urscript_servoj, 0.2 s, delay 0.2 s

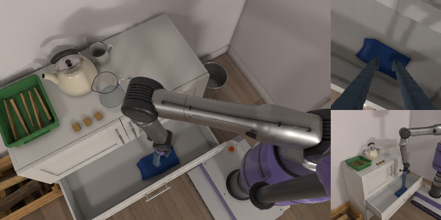R joints -47 88 106 -4 -16 31, 381 382 405, 0 3 -100, 33 -94 -3, 52. Torso joints 255. Camera 94 528 2021, 32 -19 -93, -50 -87 1
servoj([-0.8142, 1.5417, 1.8496, -0.0655, -0.2746, 0.5397])
rq_move(186)
set_torso([0.255])

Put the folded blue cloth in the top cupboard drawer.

servoj([-0.7810, 1.5632, 1.8583, -0.0158, -0.2818, 0.7084])
